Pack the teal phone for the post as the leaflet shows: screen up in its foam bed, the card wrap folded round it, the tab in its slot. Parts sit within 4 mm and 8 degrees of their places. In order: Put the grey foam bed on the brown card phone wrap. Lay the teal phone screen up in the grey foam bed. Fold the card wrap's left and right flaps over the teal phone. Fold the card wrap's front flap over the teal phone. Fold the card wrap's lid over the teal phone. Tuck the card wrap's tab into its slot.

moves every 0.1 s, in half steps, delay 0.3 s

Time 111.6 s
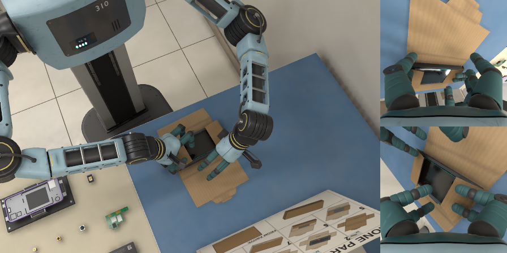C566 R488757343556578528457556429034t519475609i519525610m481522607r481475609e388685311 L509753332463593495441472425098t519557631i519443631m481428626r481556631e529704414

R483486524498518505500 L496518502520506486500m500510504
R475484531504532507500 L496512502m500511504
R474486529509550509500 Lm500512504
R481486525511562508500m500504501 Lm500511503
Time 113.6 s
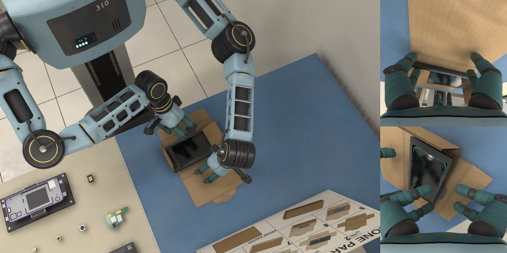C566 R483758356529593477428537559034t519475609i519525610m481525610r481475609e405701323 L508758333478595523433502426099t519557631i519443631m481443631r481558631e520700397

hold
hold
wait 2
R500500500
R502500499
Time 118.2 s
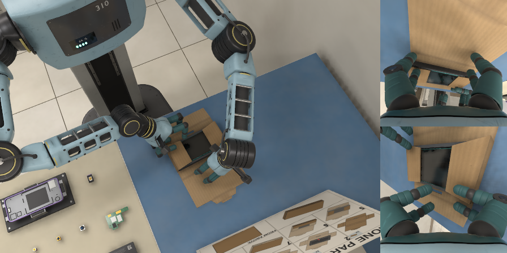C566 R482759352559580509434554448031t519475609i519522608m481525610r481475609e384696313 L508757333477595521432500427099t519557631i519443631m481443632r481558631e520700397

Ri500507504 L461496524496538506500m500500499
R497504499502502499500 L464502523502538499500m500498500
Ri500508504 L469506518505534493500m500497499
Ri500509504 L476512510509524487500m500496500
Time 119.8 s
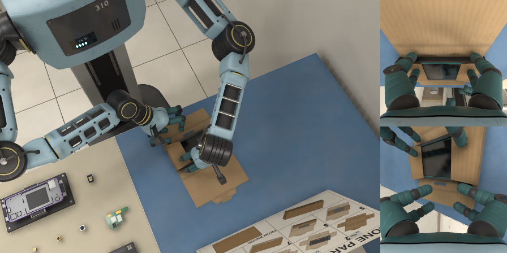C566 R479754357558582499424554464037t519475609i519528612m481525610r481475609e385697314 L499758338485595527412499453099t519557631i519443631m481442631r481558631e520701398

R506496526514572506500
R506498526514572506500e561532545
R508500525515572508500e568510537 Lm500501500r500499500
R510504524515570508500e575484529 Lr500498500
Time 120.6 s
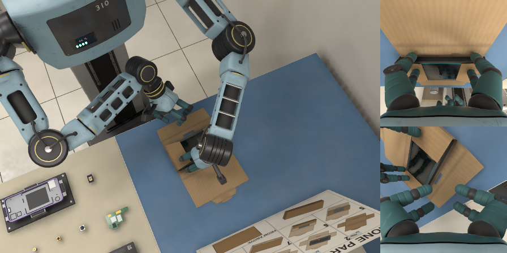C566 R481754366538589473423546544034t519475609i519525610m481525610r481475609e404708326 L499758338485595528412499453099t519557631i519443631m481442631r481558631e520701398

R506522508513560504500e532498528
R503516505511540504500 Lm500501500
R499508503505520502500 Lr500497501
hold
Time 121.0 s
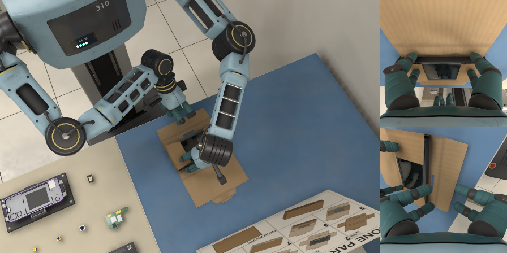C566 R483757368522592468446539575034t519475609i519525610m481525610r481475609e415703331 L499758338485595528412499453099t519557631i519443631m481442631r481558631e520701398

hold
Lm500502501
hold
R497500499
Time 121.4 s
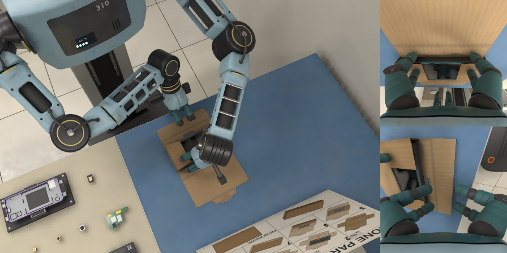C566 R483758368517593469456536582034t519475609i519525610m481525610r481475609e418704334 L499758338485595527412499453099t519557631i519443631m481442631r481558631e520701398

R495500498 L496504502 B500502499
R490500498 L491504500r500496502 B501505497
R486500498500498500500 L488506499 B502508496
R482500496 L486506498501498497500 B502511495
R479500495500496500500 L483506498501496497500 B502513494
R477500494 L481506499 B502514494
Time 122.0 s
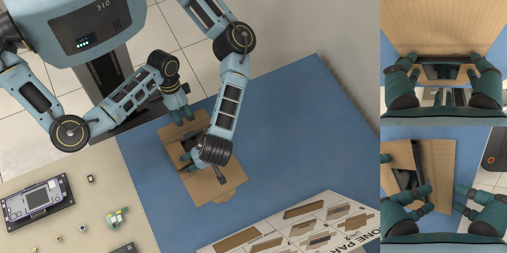C566 R483758368517593469456536583034t519475609i519525610m481525610r481475609e418704334 L499758338485595527412499453099t519557631i519443631m481443631r481558631e521701398

R474500493500496500500 L478506498499496498500 B502514493
R472500494 L477506499499496498500r500494501 B502514493
R472500495500496500500 L476506497499496498500r500493501 B503514493
R472500495 L477506499499496498500m500499500 B503514493
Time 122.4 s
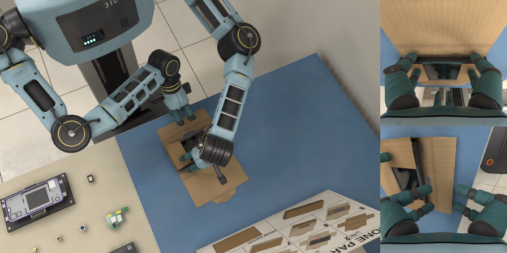C566 R483758369518593469456536582034t519475609i519525610m481525610r481475609e418704333 L499758338485595528411500454099t519557631i519443631m481444631r481560631e524701397

R477500495 L478506498499496498500 B502513494
R479500496501498502500 L483506498499496498500r500493502 B501511495
R482498496 L486506499 B501509496
R485498497 L488506500 B501507497
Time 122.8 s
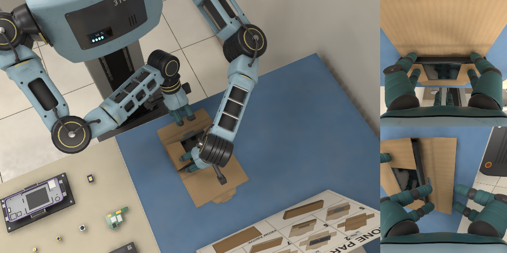C566 R483758368518593469456536582034t519475609i519525610m481525610r481475609e418704333 L499758338485595528411500454099t519557631i519443631m481443631r481559631e528702396

hold
R496500500
L497506502501498497500m500499500
Lr500493502
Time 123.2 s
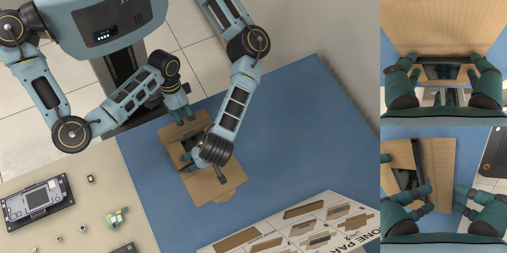C566 R483758369517594469456535583034t519475609i519525610m481525610r481475609e418704333 L499758338485595527411500454099t519557631i519443631m481443631r481558631e530702396

R498500501 Lr500493501
hold
L499506503
hold
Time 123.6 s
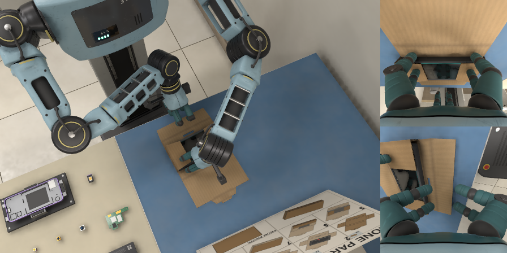C566 R483758368517594469456535583034t519475609i519525610m481525610r481475609e418704333 L499758338485595527412499453099t519557631i519443631m481442631r481557631e530702396

Lm500501500
Lr500495502
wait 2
R501516497 L498500501500500500500m500501500
R502532496498498501500 L497500499r500495501
R503536494 L497502499500498500500
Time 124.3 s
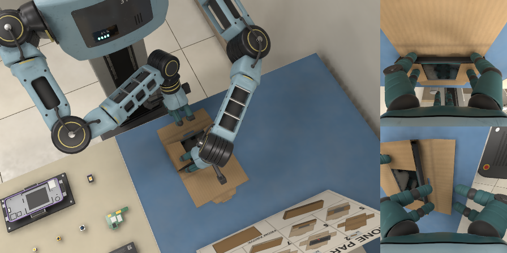C566 R483758368517594469456535583034t519475609i519525610m481525610r481475609e418704333 L499758338485595527412499453099t519557631i519443631m481442631r481557631e530702396

R505528493 L496502500m500501500
R506516487
R509508483 Lr500498501
R507504484 Lm500501500r500499500
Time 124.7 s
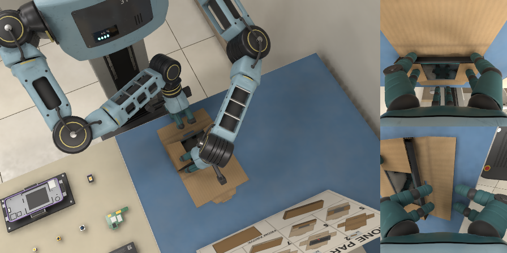C566 R483763368517593469456536582034t519475609i519525610m481525610r481475609e418705333 L499758338484595527412499453099t519557631i519443631m481442631r481555632e530702396

R505502488 Lr500501500
R504496491499500498500
R502488492i500501501m500501501 Lr500501500
R502482492 Lr500501500
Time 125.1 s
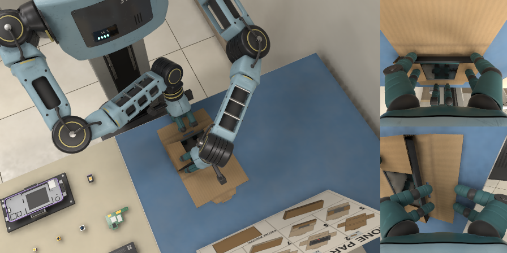C566 R484764366517594469455535582033t519475609i519525609m481524609r481475609e418705333 L498758338484595527412499452099t519557631i519443631m481443631r481554632e530702396

R501478495 Lr500501500
R501476495i500499500 L498502501r500501500
R500476493 Lr500501500
R503472489i500498499m500499500 Lr500502500
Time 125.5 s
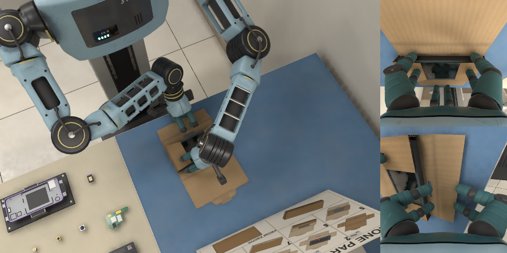C566 R485762365517594469455535582035t519475609i519526610m481526610r481475609e418705333 L499758338484595527412499452099t519557631i519443631m481443631r481556632e530702396

R505470485 Lm500499501
R509472483
R508474482
R510478481 Lr500501499
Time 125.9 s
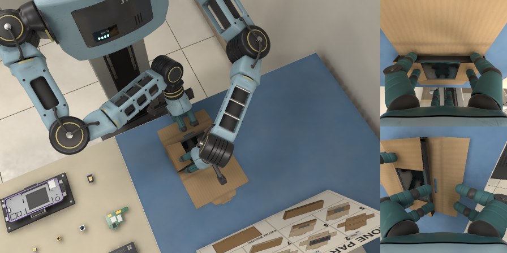C566 R486758364517593469456536582034t519475609i519525610m481525610r481475609e418703332 L499758338484595527412499452099t519557631i519443631m481443631r481557632e530702396

R509480483500498500500t500499501i500501500m500501500r500499501
R499482503499488503500 Lr500501499
R486482524501476506500t500497503i500504503m500503503r500497503
R478484538502458511500t500493506i500507506m500507506r500493506 Lm500500499
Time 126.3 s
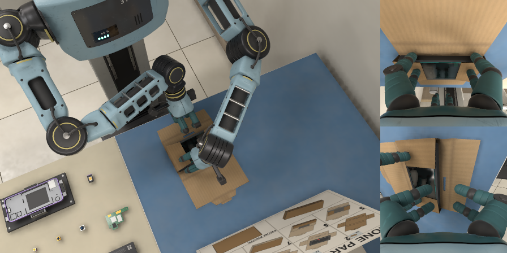C566 R487754360517593469455536582033t519475609i519525610m481525610r481475609e418701331 L499758337484595527412499452099t519557631i519443631m481443632r481557631e530702396

R477486536502442515500t500496504i500504504m500504504r500496504
R478490534503434517500t500487513i500510512m500511512r500490512
R480492530502430520500t500492506i500509507m500509507r500491507
R482496529502430520500t500487513i500511514m500511514r500489514 Lm500499500
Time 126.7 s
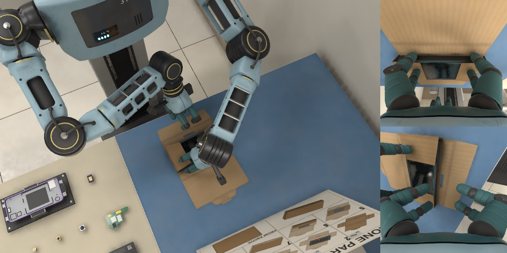C566 R485751364518594472441533574043t519470614i519529613m481529614r481471613e418699330 L499758337484595528412499452099t519557631i519443631m481443631r481558631e529702395

R483496526502428520500t500495507i500508509m500507509r500492509 Lr500500501
R483498526504428519500t500490507i500514508m500514508r500486508
R483500526504430519500t500496503i500506504m500506504r500494504
R483504526504430519500t500486502i500514502m500514502r500486502
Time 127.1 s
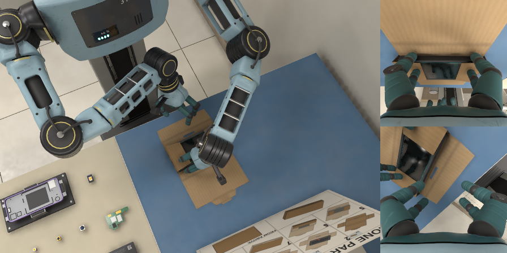C566 R482750369518597481413524543067t519457627i519540625m481541626r481460625e417695328 L499758338484595527412499452099t519557631i519443631m481443631r481558631e530702396

R483506526504430519500t500498501i500501501m500501501r500498501 Lr500499500
R483512526504430519500t500489500i500512500m500512500r500488500
R483518523504430519500t500488500i500512500m500512500r500488500
R486530520503436517500
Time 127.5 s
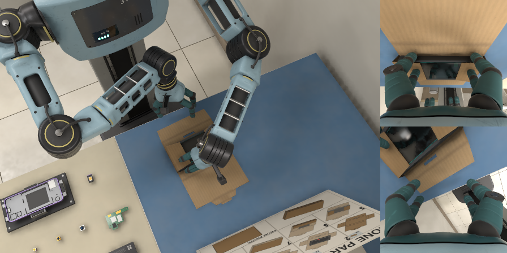C566 R479750374513599489401513502090t519446632i519553631m481553631r481447631e417692327 L499758337484595527412499452099t519557631i519443631m481442631r481558631e530702396

R490540515502444515500t500494499
R495542507501464509500
R498538501500482504500i500501500r500499500 Lm500501501
R499524498
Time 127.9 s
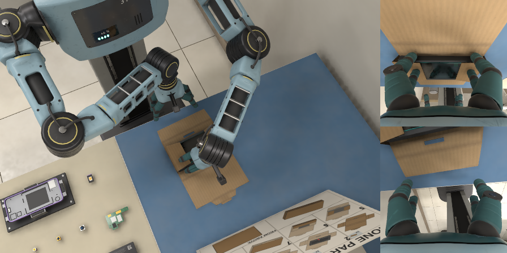C566 R477754378505600495407503463112t519434632i519565631m481565632r481435631e419690327 L499758337484595527412499452099t519557631i519443631m481442631r481558631e530702396

hold
Lm500501500r500499500
hold
Lr500498501
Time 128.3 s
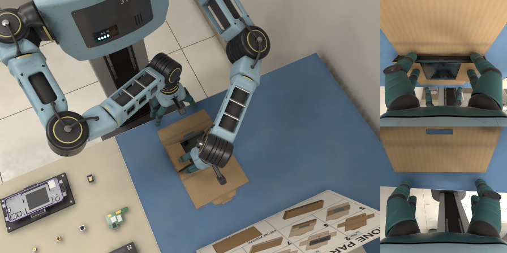C566 R476760378502600495412500452112t519434631i519566631m481566631r481434631e421692329 L499758337484595527412499452099t519557631i519443631m481442631r481558631e530702396

hold
R500492500501510497500t500506500i500495500m500495500r500505500
R502480496499526494500 L498504501
R505472493498544489500t500512500i500489500m500489500r500511500 L498506501m500501500
R506472490498558485500t500511500i500489499m500490499r500511499 L498508501
R508478486496568481500t500512500i500489499m500490499r500511499
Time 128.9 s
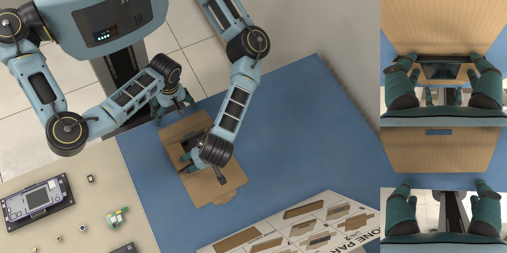C566 R476760378503600496411501455111t519437631i519564631m481563632r481436631e420692328 L499758337484595527412499452099t519557631i519443631m481442631r481558631e530702396

R508486486496572481500t500510500i500489500m500490500r500511500 Lm500502501
R510490485496574481500t500512491i500488494m500488495r500512494
R510492485498574480500t500510490i500488489m500488490r500512489
R510494485498574480500t500514485i500483483m500485485r500517483 Lr500497500
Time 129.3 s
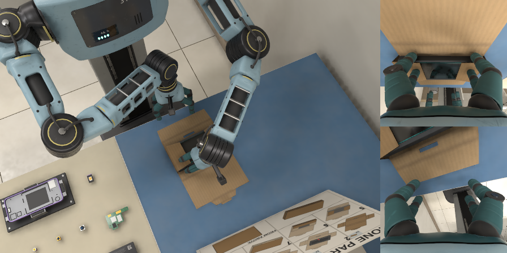C566 R478755376510599492401509488085t519451631i519551631m481552631r481449631e418692327 L499758337484595527412499452099t519557631i519443631m481442631r481558631e529702396

R510498485498574480500t500509493i500489494m500489493r500511494 Lm500503501
R510500485496572481500t500507498i500487498m500486498r500513498
R511502487496572481500t500504494i500493492m500492491r500507492 L499508503
R513506486496574481500t500505492i500494490m500494489r500506490
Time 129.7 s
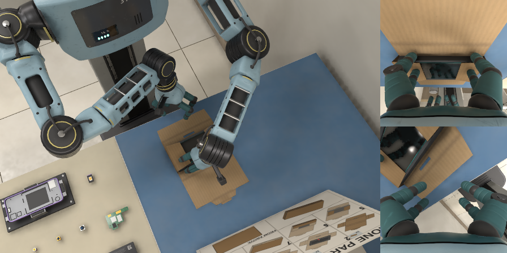C566 R480754373516597485407520531052t519466619i519535619m481536621r481465619e417695328 L498758337484595527412499452099t519557631i519443631m481442631r481558631e529702395

R513512486496574481500t500502495m500497490 Lm500504501
R511518487496564481500t500502498i500500497m500500497r500499497
R506524490496548486500t500502499i500499499m500499499r500501499
R503524494498530492500t500509495i500490495m500490495r500510495 Lm500504501r500497502
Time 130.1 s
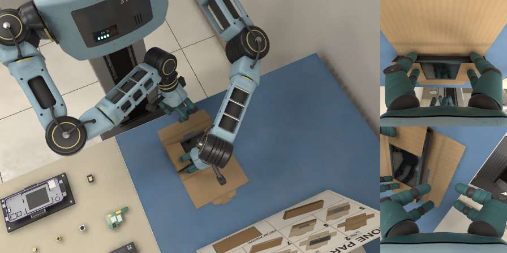C566 R482754370518595475432530567036t519473611i519525612m481526612r481475612e418700330 L498758337484595528412499452099t519557631i519443631m481441631r481558630e529702395

Rt500501498i500500499m500500499r500500499
Rt500499500i500502500
Lm500504501
hold
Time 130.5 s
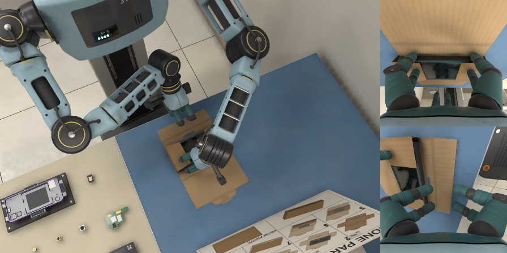C566 R483758368517593469456536582026t519478609i519521608m481521609r481479608e418704333 L499758337484595528412499452099t519557631i519443631m481442631r481558631e529702395

Lm500505501
R500502500
R501514497 Lr500496501
R500528496501500497500
R500534493
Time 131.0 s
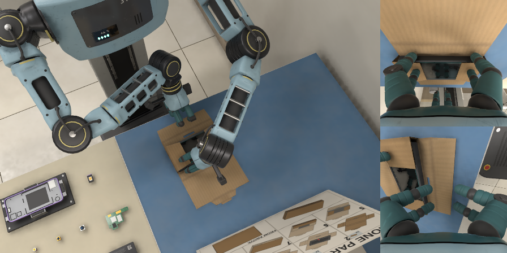C566 R483759368517593468456536583033t519475610i519525609m481525609r481475609e418705333 L499758337484595527412499452099t519557631i519443631m481442631r481558631e529702396

R501530490
R505520485
R510508481
R510504481 Lr500495501
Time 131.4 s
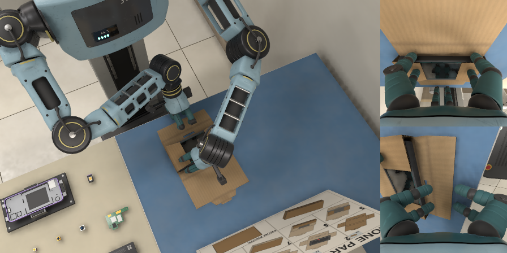C566 R484763367517593469457536583033t519475610i519525609m481525609r481475609e418706334 L499758337484595527412499452099t519557631i519443631m481442631r481558631e529702396

R507502484
R505496488i500501502 Lm500505502
R503490489
R504484491m500500501
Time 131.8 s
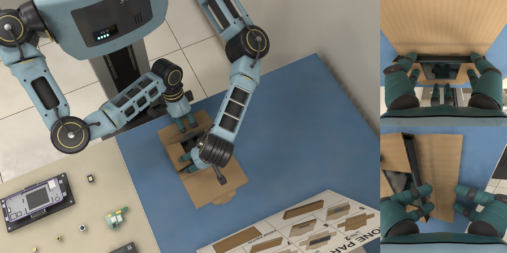C566 R485764365517594469456535583033t519475610i519524608m481525609r481475609e417706333 L499758338484595527412499452099t519557631i519443631m481442631r481558631e529702395

R504480491
R504476491m500498499
R505474488m500497498
R505472485i500497498
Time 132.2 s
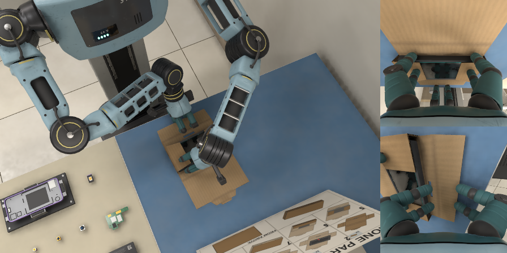C566 R485762365517594469457535583036t519475610i519527611m481527611r481475609e417705333 L498758337484595527412499452099t519557631i519443631m481442631r481557631e529702395

R508472482i500497497m500496497
R510474478i500496497
R513476474i500496497m500496497 Lm500505501
R514480471
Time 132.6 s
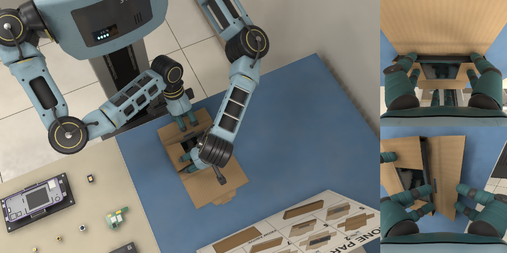C566 R486758364518594469456535583036t519475610i519527611m481527611r481475609e417704332 L498758337484595527412499452099t519557631i519443631m481442631r481557631e529702395

R513484474498498501500t500499500m500501500r500499501
R500484496499488503500i500499500m500502502
R485482522500474507500t500497503i500504504m500505504r500497503
R478482538502456511500t500493506i500509507m500508507r500493506
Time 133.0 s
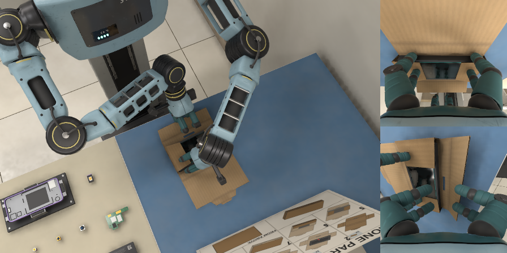C566 R487754360517593469457536583033t519475610i519524609m481523608r481475609e417701331 L498758337484595527412499452099t519557631i519443631m481442631r481557631e529702395

R478486538502442515500t500497502i500504503m500503502r500498502
R478490534503434517500t500488512i500511512m500510512r500490512
R480492530503430517500t500491507i500509507m500509507r500491507
R481496527504430519500t500486514i500516516m500516516r500484516
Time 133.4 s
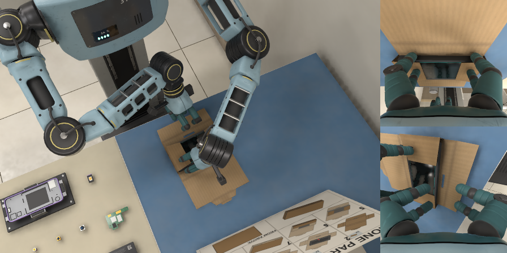C566 R486751363518594472441533574042t519470614i519528613m481529613r481471613e417699330 L499758337484595528412499452099t519557631i519443631m481442631r481557631e529702395

R484496528502430520500t500494508i500508509m500508509r500492509
R484500525502430520500t500491507i500514508m500514508r500486508
R484500525504428519500t500496503i500504503m500504503r500496503
R484504525504428519500t500486502i500514502m500514502r500486502 Lm500505501
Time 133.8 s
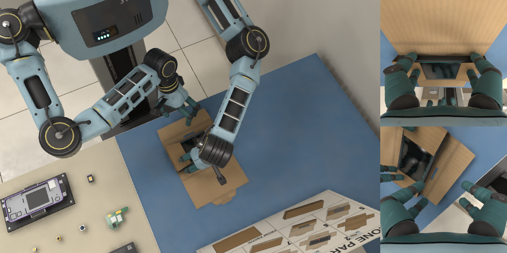C566 R482750368518597481413525544068t519457626i519541626m481541626r481458626e416696328 L498758337484595528412499452099t519557631i519443631m481442631r481557631e529702395

R483506526504430519500t500498501i500501501m500501501r500499501
R484512525504430519500t500489500i500511500m500511500r500489500
R484520525504430519500t500488500i500512500m500512500r500488500
R488530519503436517500
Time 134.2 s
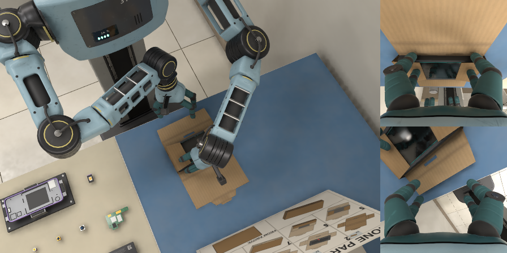C566 R480750373513599489401514503090t519447631i519553631m481553631r481447631e417692327 L499758337484595528412499452099t519557631i519443631m481443631r481557631e529702395

R492540514502446515500
R494542506501464509500
R497538499i500501500
R499524498
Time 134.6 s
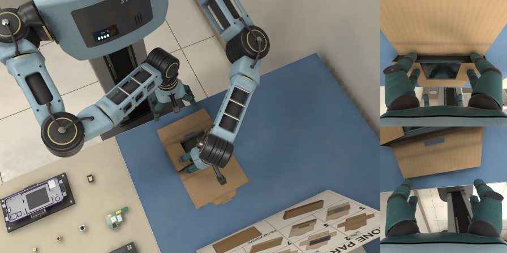C566 R477754377505600495407503464112t519434631i519564631m481565631r481435631e419691327 L499758338484595528412499452099t519557631i519443631m481443631r481557631e529702395

Lr500496501
R500504500
Lm500505501
hold
